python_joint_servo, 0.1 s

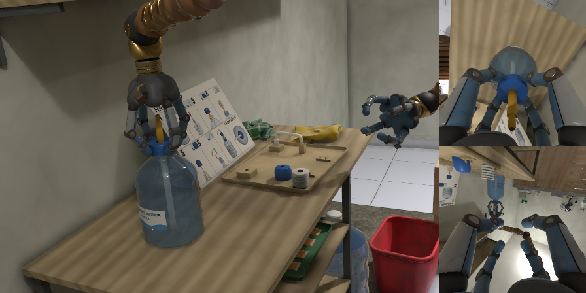R joints -64 -47 24 102 146 -48 173, 323 -59 165, 28 96 3, -76 20 62, 60, tips 0 -40 179, 40 0 179, 0 39 179, -40 0 179. L joints 68 79 -104 90 79 -76 -83, 663 503 249, -1 0 -100, 30 96 0, 59, tips 0 38 178, 39 1 178, 3 -41 178, -40 -2 178. Torso joints 557. Camera -125 1329 615, 56 -76 -32, -82 -56 -10
right.servo_j([-1.125, -0.819, 0.420, 1.778, 2.550, -0.839, 3.011])
right.gripper.move(0.060)
right.move_thumb(0.000, -0.040, 0.179)
right.move_index(0.040, 0.000, 0.179)
right.move_middle(0.000, 0.039, 0.179)
right.move_ring(-0.040, 0.000, 0.179)
left.servo_j([1.186, 1.380, -1.817, 1.566, 1.379, -1.332, -1.444])
left.gripper.move(0.059)
left.move_thumb(0.000, 0.038, 0.178)
left.move_index(0.039, 0.001, 0.178)
left.move_middle(0.003, -0.041, 0.178)
left.move_ring(-0.040, -0.002, 0.178)
torso.move(0.557)

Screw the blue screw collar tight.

right.move_index(0.040, 0.001, 0.179)
left.servo_j([1.187, 1.378, -1.817, 1.567, 1.378, -1.329, -1.445])
left.gripper.move(0.064)
left.move_thumb(0.000, 0.040, 0.178)
left.move_index(0.041, 0.001, 0.179)
left.move_middle(0.002, -0.044, 0.178)
left.move_ring(-0.043, -0.002, 0.178)
